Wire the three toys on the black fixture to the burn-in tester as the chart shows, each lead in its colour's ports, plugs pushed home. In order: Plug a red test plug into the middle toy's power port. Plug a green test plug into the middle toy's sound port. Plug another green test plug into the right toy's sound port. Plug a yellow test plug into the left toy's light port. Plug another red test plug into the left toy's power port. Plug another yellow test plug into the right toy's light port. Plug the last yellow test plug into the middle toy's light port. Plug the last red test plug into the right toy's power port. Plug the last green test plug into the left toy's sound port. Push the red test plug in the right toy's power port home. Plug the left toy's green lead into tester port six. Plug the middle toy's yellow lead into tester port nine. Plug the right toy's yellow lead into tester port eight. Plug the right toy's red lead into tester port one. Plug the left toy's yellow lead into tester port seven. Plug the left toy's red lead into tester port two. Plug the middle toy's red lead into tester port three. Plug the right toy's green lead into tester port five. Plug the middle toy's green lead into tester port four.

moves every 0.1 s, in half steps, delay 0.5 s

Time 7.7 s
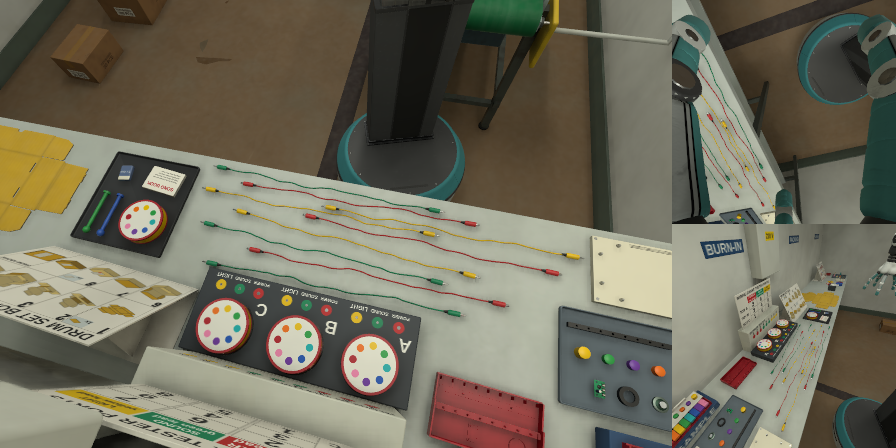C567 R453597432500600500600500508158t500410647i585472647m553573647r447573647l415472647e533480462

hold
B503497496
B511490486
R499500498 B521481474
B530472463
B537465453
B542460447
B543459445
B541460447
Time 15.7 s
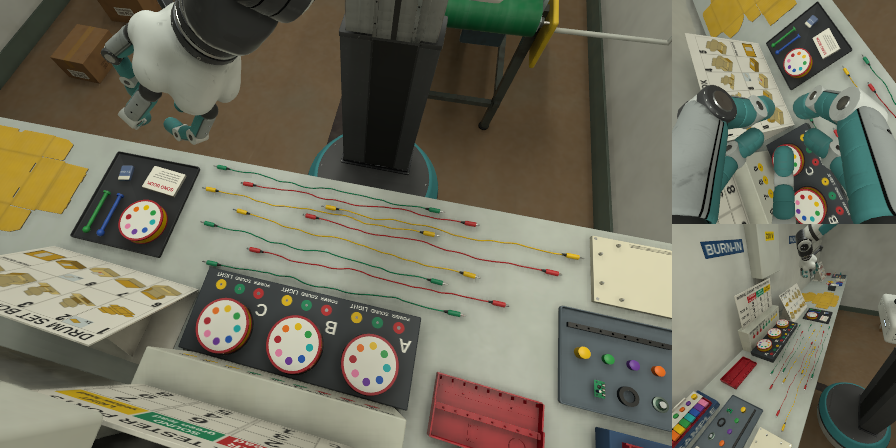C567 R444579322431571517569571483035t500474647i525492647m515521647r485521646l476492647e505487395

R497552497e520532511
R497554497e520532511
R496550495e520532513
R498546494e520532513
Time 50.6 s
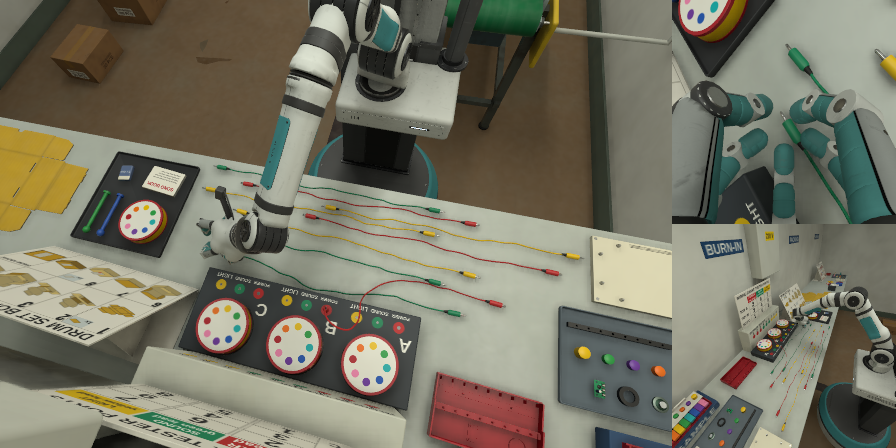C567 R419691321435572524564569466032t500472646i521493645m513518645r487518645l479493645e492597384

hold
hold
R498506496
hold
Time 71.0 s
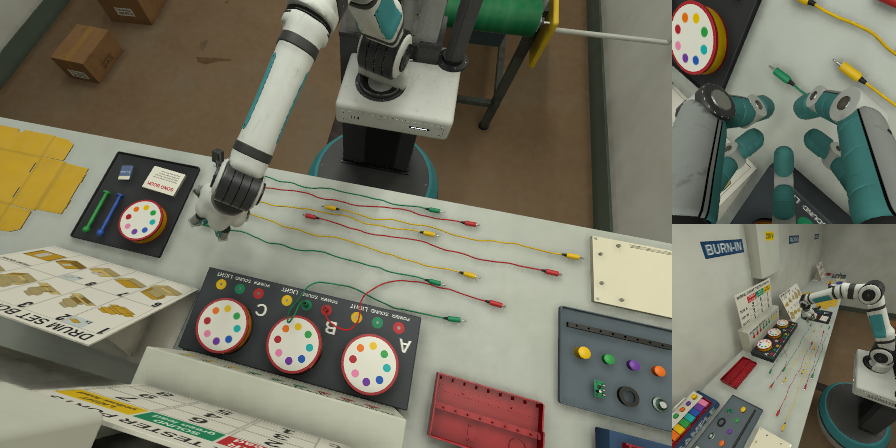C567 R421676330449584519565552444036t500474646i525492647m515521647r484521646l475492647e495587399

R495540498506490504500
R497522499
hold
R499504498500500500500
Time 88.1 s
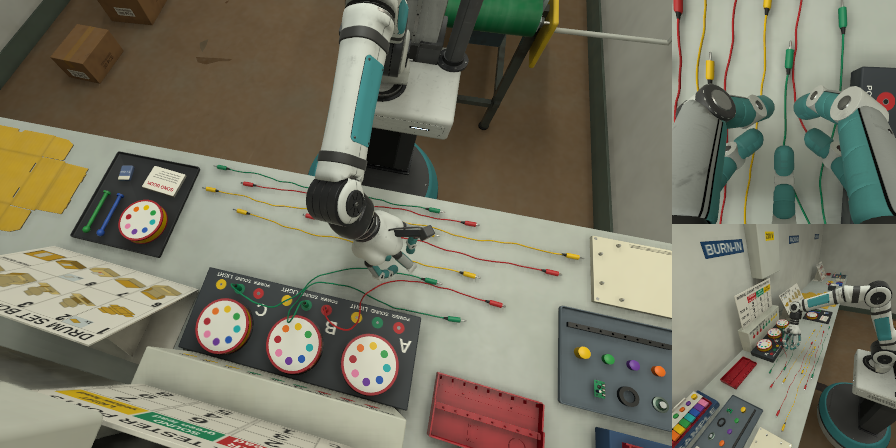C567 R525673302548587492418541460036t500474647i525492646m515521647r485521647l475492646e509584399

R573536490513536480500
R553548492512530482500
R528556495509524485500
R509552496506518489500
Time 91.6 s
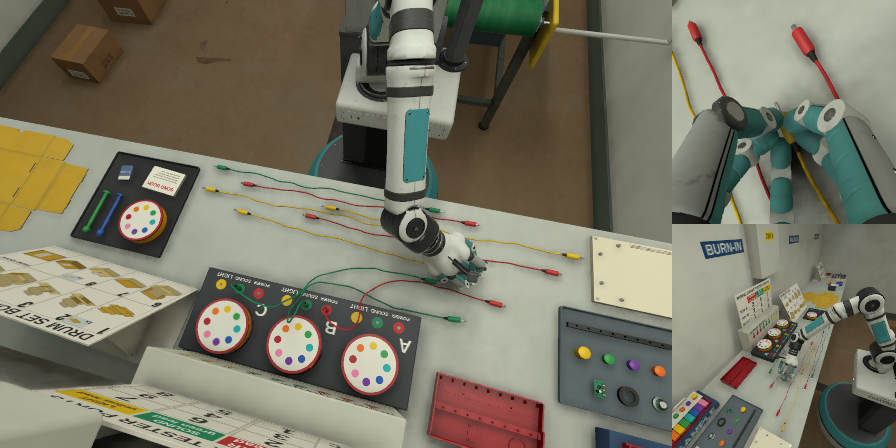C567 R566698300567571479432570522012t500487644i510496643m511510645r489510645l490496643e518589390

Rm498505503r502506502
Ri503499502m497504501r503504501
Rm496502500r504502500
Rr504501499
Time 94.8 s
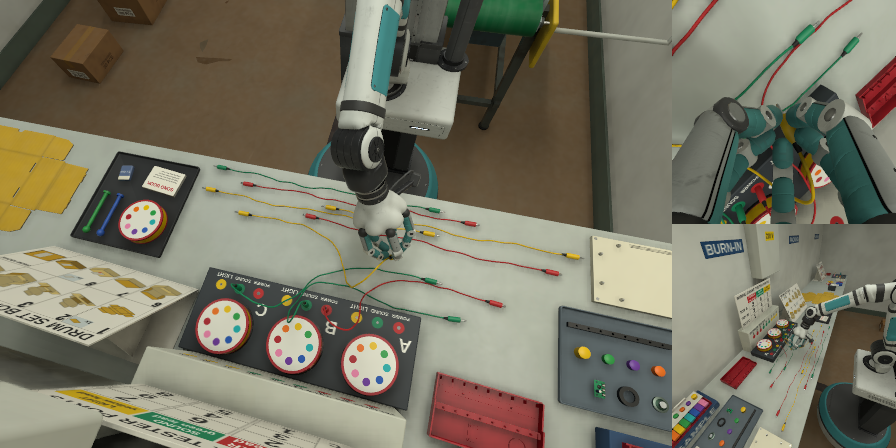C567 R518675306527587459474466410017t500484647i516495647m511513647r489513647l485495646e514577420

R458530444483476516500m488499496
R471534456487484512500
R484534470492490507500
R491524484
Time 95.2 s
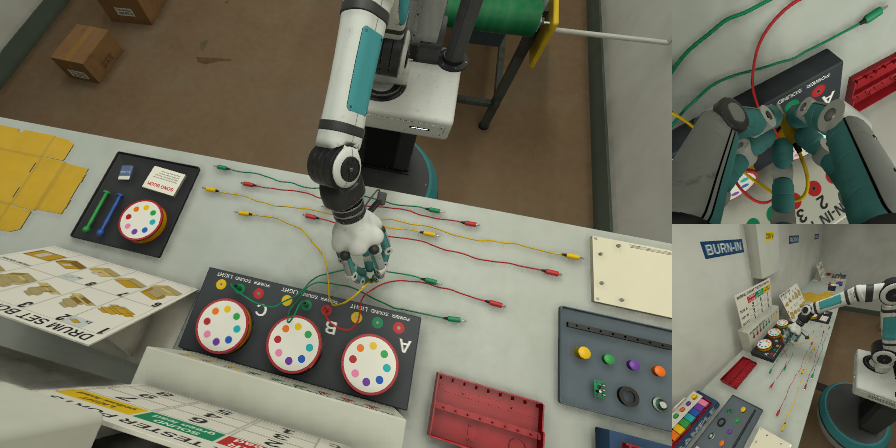C567 R506675293524583450505448415017t500484647i516495647m511513647r489513647l485495646e510580411

R495512493498500501500r512499495
Rm487499496
Rr513499495
hold
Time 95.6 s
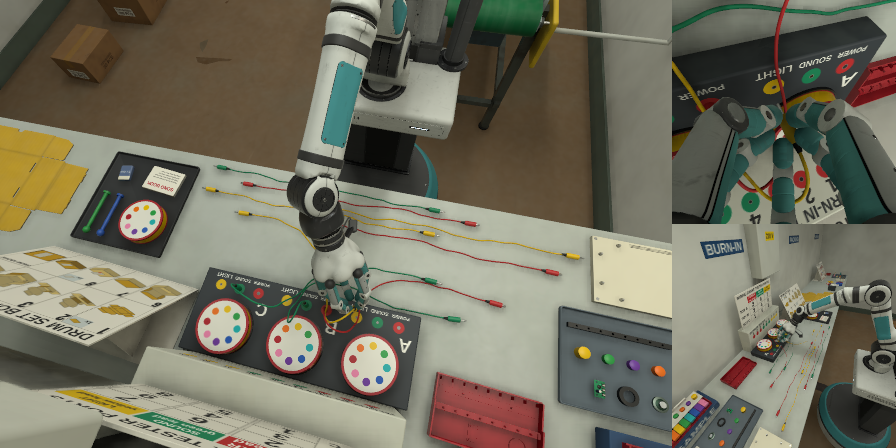C567 R498679281523580444526440425017t500484647i516495647m511513647r489513647l485495646e505584400

Rm487498495r513498495
R497510499
R500516500
R500518500r514498495
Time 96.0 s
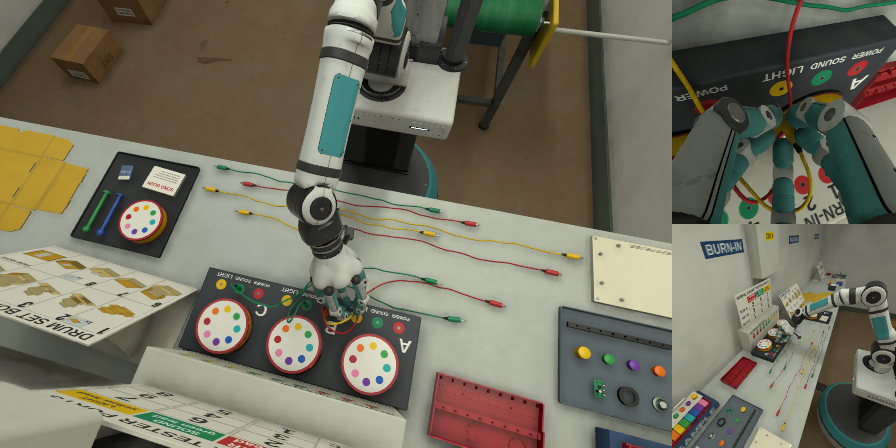C567 R497683279523578442529438427017t500484647i516495647m511513647r489513647l485495646e504585398

R498516501m486498495
R499512498
R505510496
R507506497
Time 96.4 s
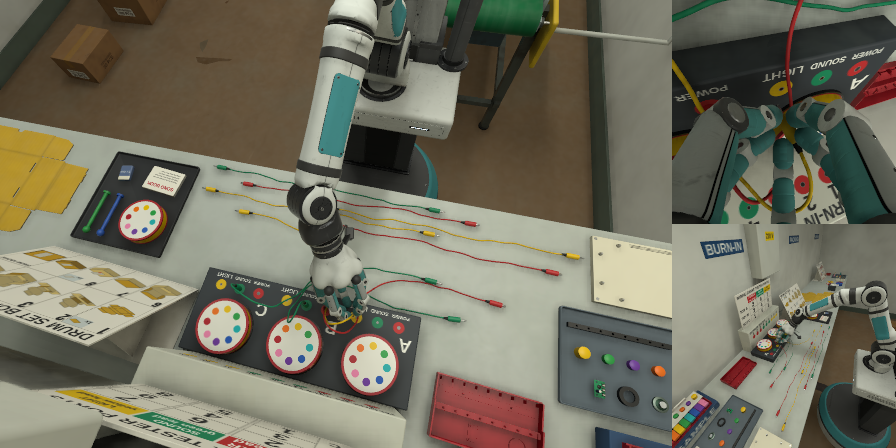C567 R497683279523578442529438427017t500484647i516495647m510513647r489513647l485495646e504585398

R507506497m486498494r515498495
hold
R499506498
R497508499r515497494
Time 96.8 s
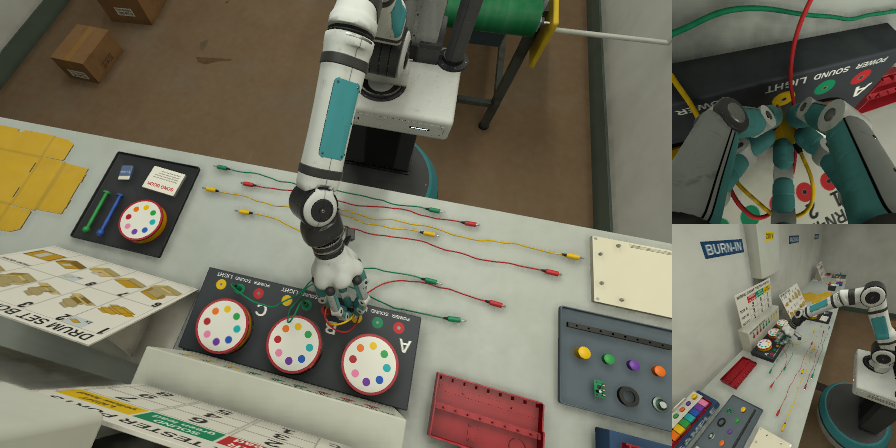C567 R497686279523578443529438427017t500484647i516495647m510513647r489513647l485495646e504586397

R497510499m485498494
R497512499
R497512499
R499510498
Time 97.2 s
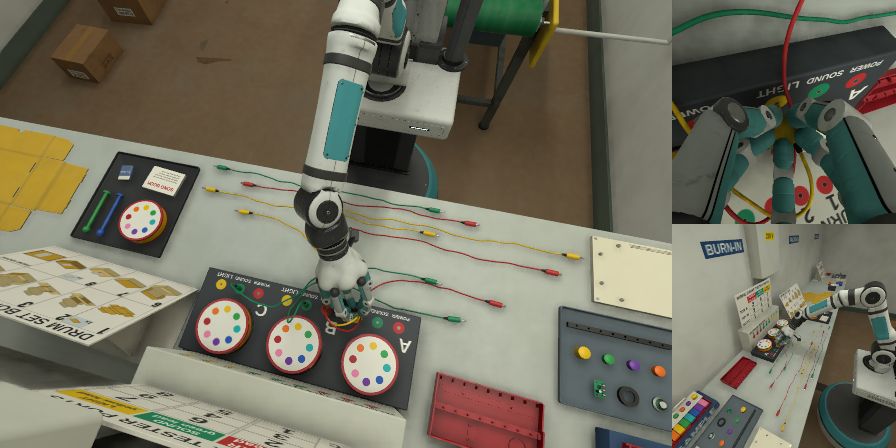C567 R499686279523578443529438427017t500484647i516495647m510513647r490513647l485495646e505586397

Rr516497494
Rr516497493
hold
Rm484498494
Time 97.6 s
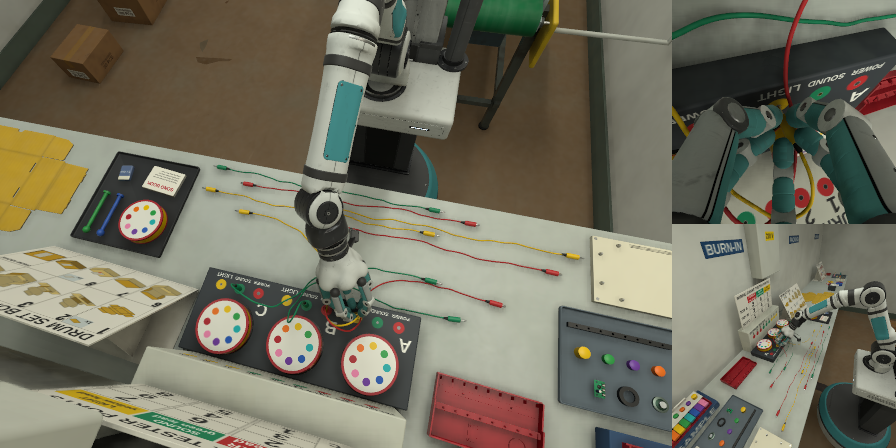C567 R499687279523578442529438427017t500484647i516495647m510513647r490513647l485495646e505586396

R496510500
R494512502
R495512504503500501500
R497514503507500501500
R500512500512500504500r517497493
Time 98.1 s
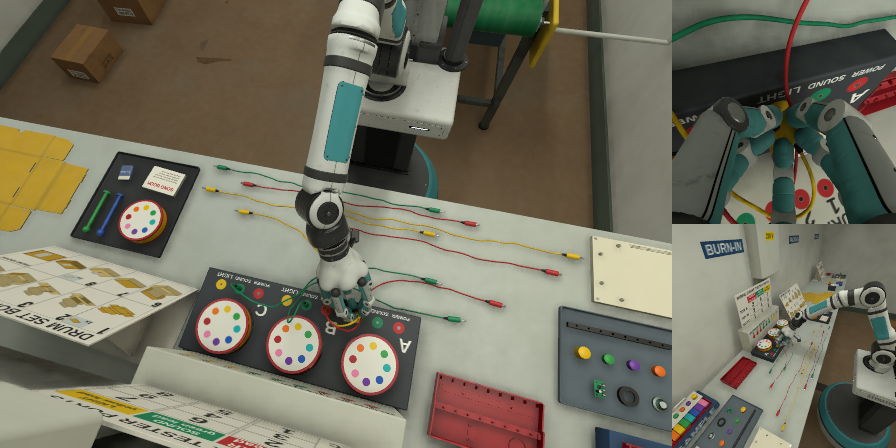C567 R499687279523578442529438427017t500484647i516495647m510513647r490513647l485495646e505586396

R499512498518500508500
R499512498523498508500m484497493r517496492
R498512496522500506500
R498514496515500505500
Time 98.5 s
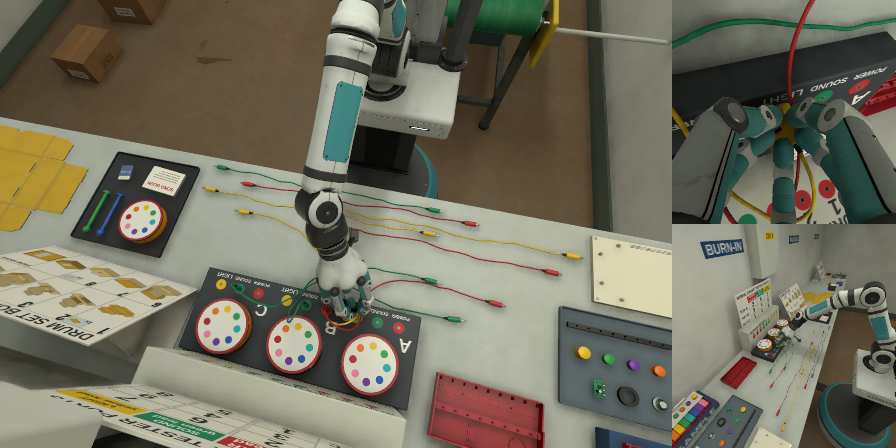C567 R499688279523579443529438427017t500484647i516495647m510514647r490513647l485495646e505586396

R497514499508500503500r518495492
Rm483496493r518495492
hold
Rt500499500
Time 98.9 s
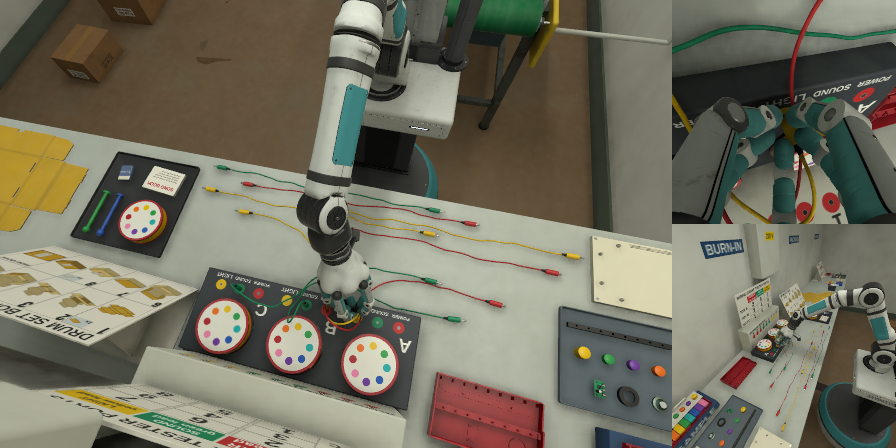C567 R499688280519585452532448421018t500484647i516495647m510514647r489515647l485495646e505587394

R497512499504500500500t500496500i504499500m485499493r516497492l496499500
R497508497507500501500t500493500i507498500m488503494r513501493l492498501
R499506492512500502500t500491500i509497500m490506494r511504493l491497501
R500502489515500505500m491506494r510505493l493498500
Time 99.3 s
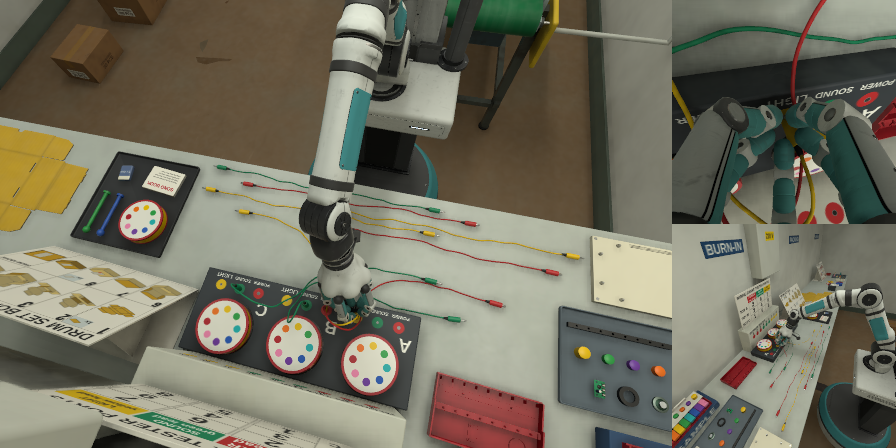C567 R499688279517588456533453418018t500484647i516495647m510514647r489515647l485495646e506588393

R502500484516500507500m491507496r510505495
R502496480516500507500m492507498r509505497
R502494478515500505500m493509500r509506499l498500500
R503494475512500504500m493510502r508508501l498500501
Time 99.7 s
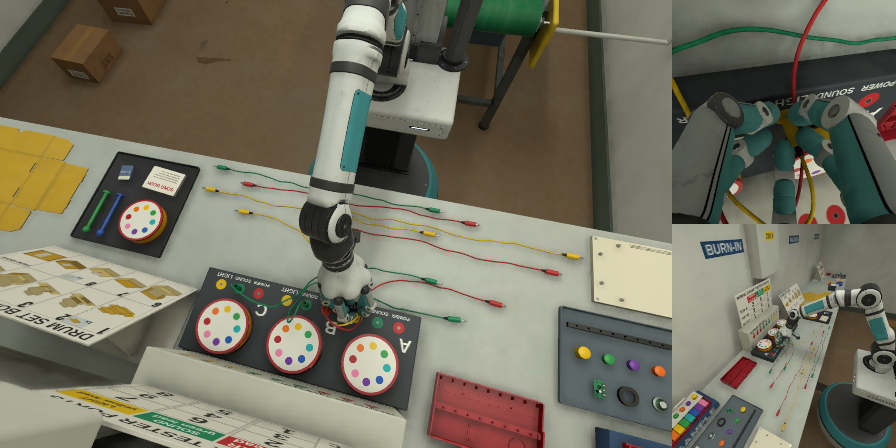C567 R499688279517590459533456417023t500479647i519494647m511515646r489516646l481494647e506588392

R502494478506500504500m493512503r507510502l498500501
R498500490503500503500m500505503r504508502l498500501
Rm504500502r502507502
Rm504498502r500506502
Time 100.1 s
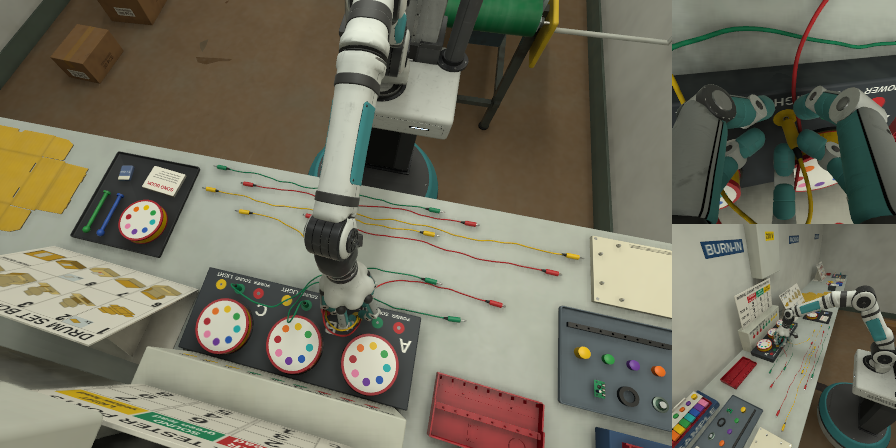C567 R499688278513594469535466413027t500474647i525492647m511515642r489516642l477492646e506591388

Rm503497501r498504502
R497502497t500503500i497501500m504494500r493495502l503501500
Rt500505500i495502500m501492500r494491502l505502500
Rt500505500i495502500r496492501l506502500
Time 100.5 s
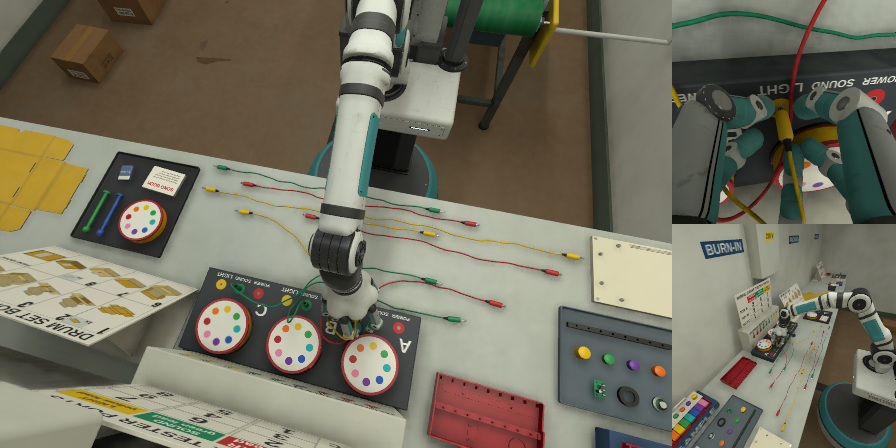C567 R500687275510596474536472411036t500474647i525492647m508527646r495523644l475492647e507594384

Rt500505500i494502500m498495500r500493500l506502500
Rt500505500i494502500m497495500r502494500l506502500
Rt500505500i494502500m497495500r503495500l506502500
Rt500505500i494502500m496495500r503495500l506502500
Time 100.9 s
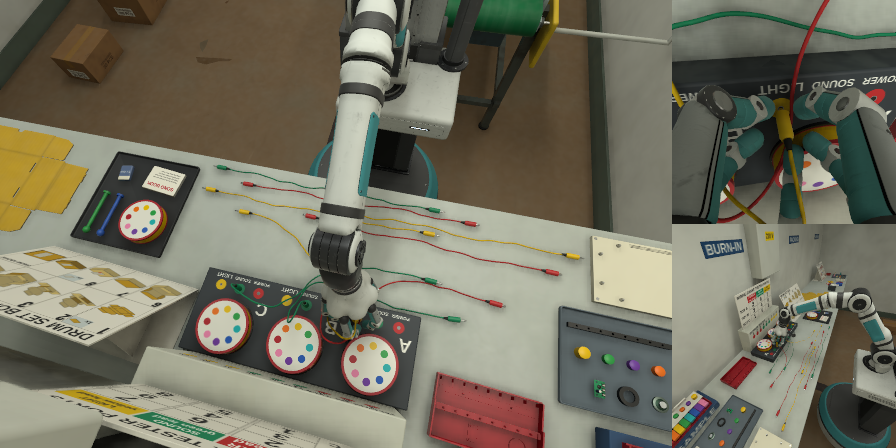C567 R500687275510596474536472411034t500475647i524492647m513522647r491522646l476492647e507594384

Rt500505500i494502499m496495499r504495499l506502499
Rt500505500i494502499m496495499r504495499l507502499
Rt500505500i499500499m496495499r504495499l506502499
Rt500500499i499500499m499499499r500499499l506502499
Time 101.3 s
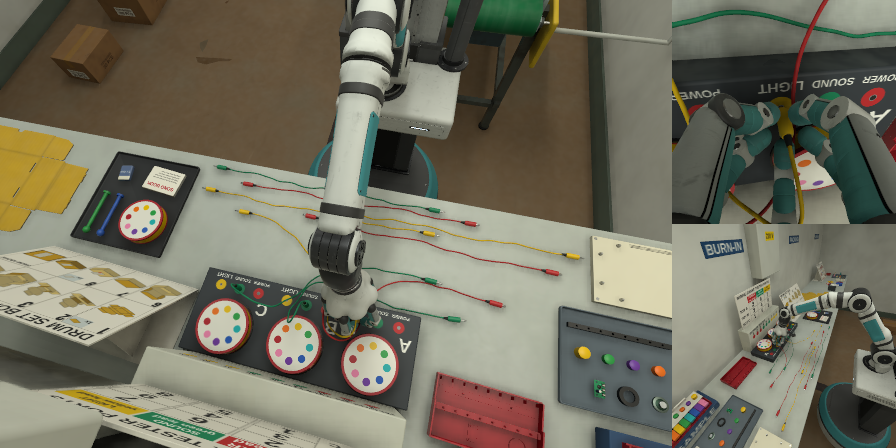C567 R500687275510596474536472411020t500482647i517495647m511515647r490514647l483495647e506594384

Rt500510495i485505492m492488492r509488492l513504492
Rt500521487i470510480m483476480r517476479l527509479
Rt500523485i468511476m481474476r519473476l530510475
R499506498t500523484i467511474m480473475r519473474l531510474
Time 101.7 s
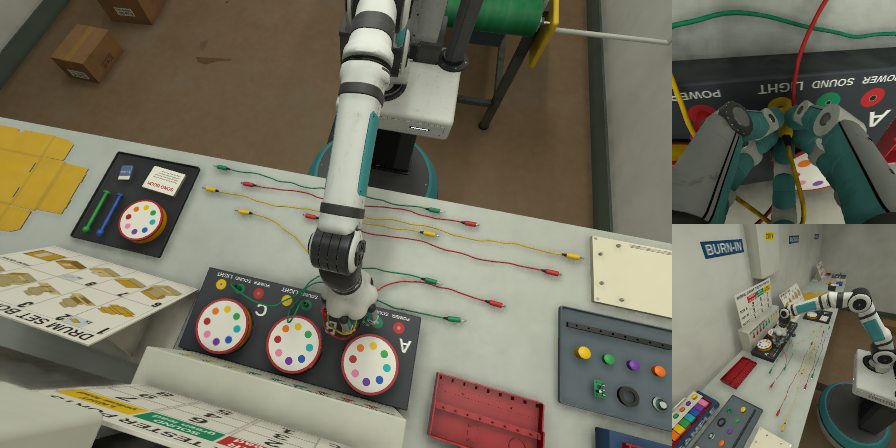C567 R500687275511596474536472411010t500487647i513496648m508511647r493510648l489496647e506594384

R498510496t500525482i464511470m479471471r521470470l534511470
R499514498t500527479i462512465m477469466r523468465l536512465
R499520498t500528478i461512463m476467464r524467463l538513463
R499524498t500528478
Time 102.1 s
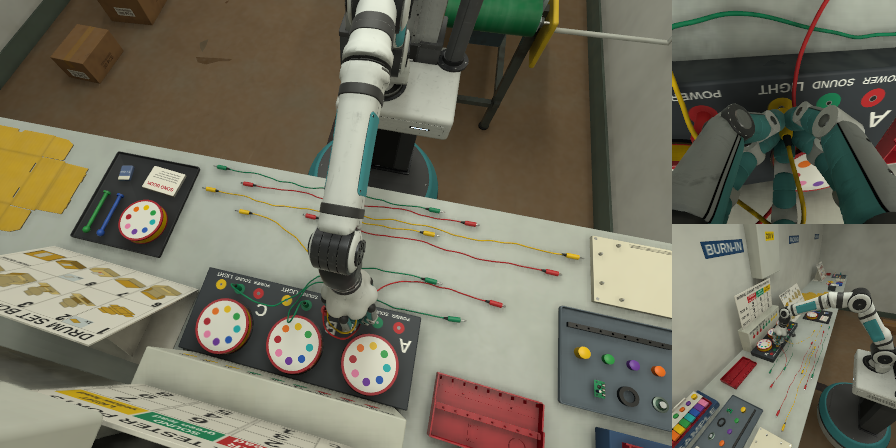C567 R500687275511596474536472411007t500489647i512496647m508510647r494509647l491497647e506594384

R499526498l537511464
R499526498
hold
hold
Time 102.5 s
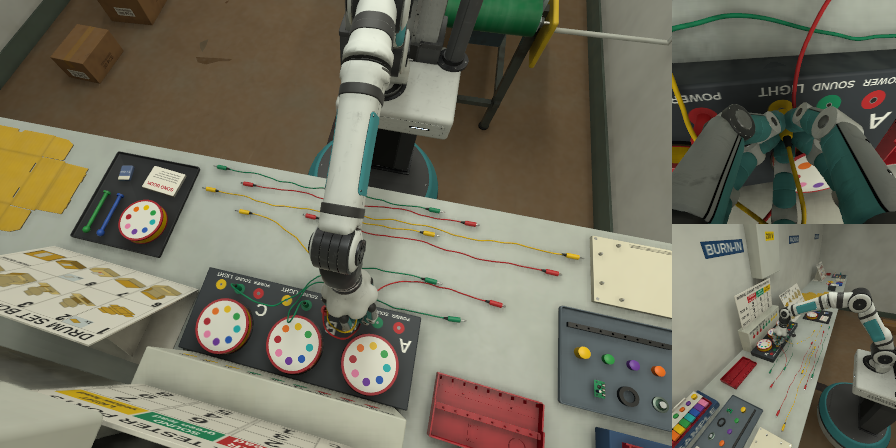C567 R500687275510596474536472411006t500490646i511497647m507510647r494509647l491497647e506594384

R499518498t500525481i463511467m478469467r522468466l535511467
R498514496t500513490i477506482m486481482r513481481l521506482
R498510496t500494499i501499496m501500496r499501496l497498497
R498506496t500484501i513495500m508511500r491512500l485495500
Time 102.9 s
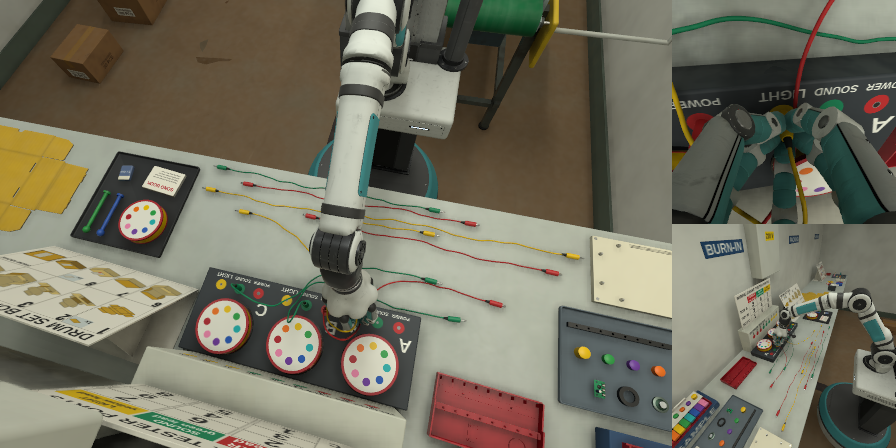C567 R500689276510596474536472411005t500490645i511498647m507510647r494509647l491498646e506594384

R497502497t500483502i515495501m509512501r490514501l483494501
R497496499i515495502m509512502r490514502l484495502
R496488500t500496500i506498501m504505501r492510501l492498501
R495484498r494508501l496499501
R492482501t500501500i499500500m499499500r496506501
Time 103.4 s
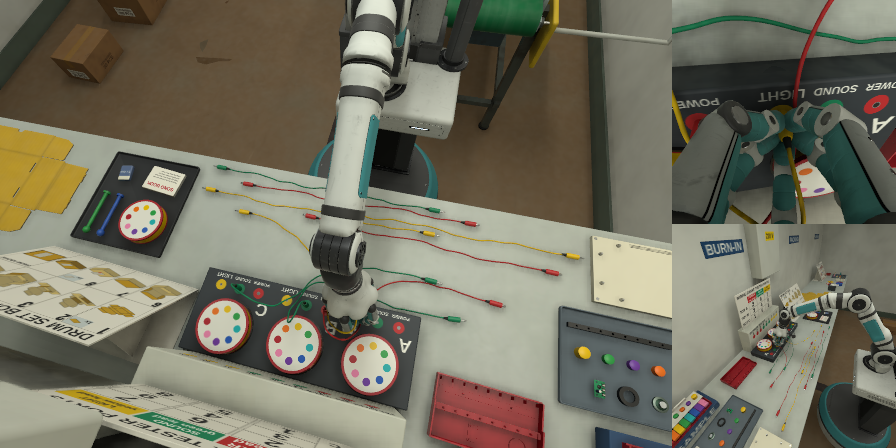C567 R500689275510596474536472411009t500487644i512496645m508511645r493510645l489497645e506594383

R490482508t500501500l499499501
R487482516i499500500r499505501
R484486519l501499500
R481490523r500504502l502500500
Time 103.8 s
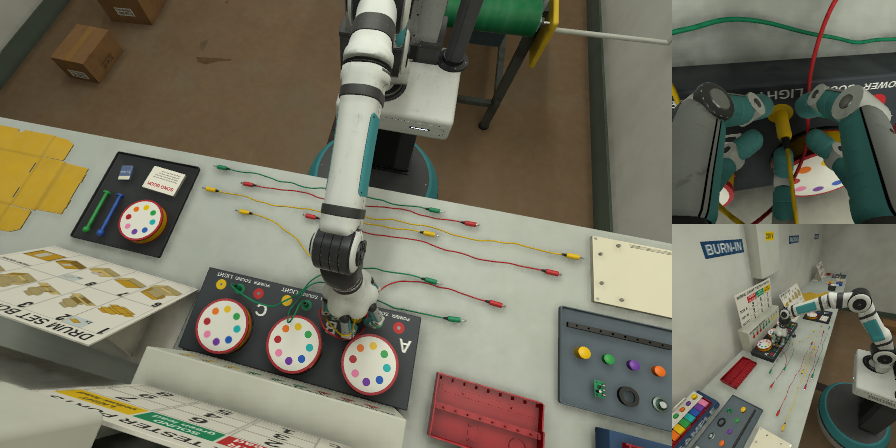C567 R500688276511596475536472411038t500473646i526492647m516522646r483521646l474492646e507594384

R483496526
R483494528r500500501
R486490529501502497500r501498500
R494480533507510495500r502496499
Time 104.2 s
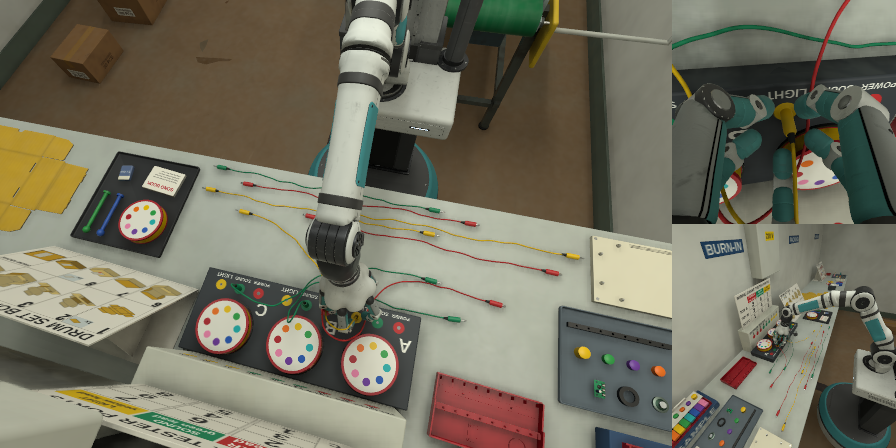C567 R499685278511596475536472411038t500474646i526492647m515521646r482523646l473492647e507592387

R508474536510518492500r502496499
R537476526514526488500
R565484517520532485500
R583488507521536483500
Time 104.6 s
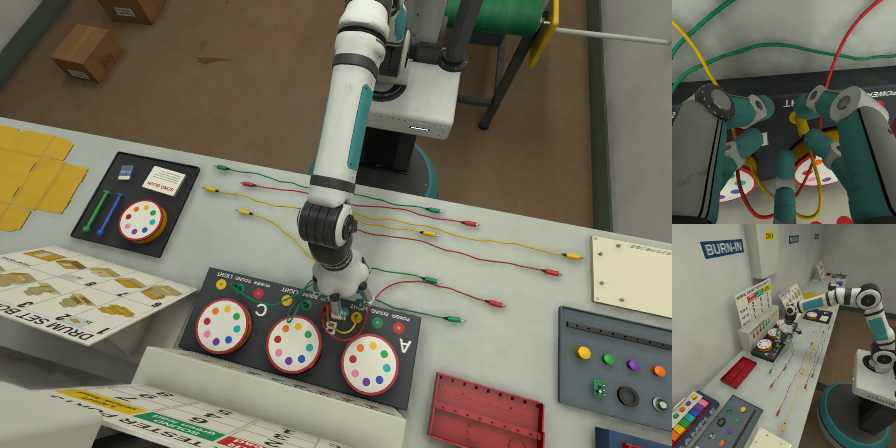C567 R496683285511596474535472411040t500474646i525492647m515521646r482526648l475492647e506588392

R586490504519538484500
R587492501519536484500r500499500
R587496501519536484500
R588498503518536482500
